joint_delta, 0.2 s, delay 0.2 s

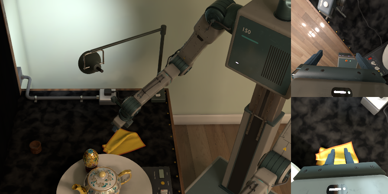R joints -7 25 96 2 -88 -91, 411 -486 80, 2 -38 -92, -100 -7 1, 29. L joints 43 0 59 0 -102 0, 725 239 236, 0 0 -100, 0 -100 0, 110. Torso joints 937. Camera 1374 432 1543, -57 -45 -69, -66 75 6

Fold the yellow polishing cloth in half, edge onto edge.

R425563543601568442496 L502500495500503500500
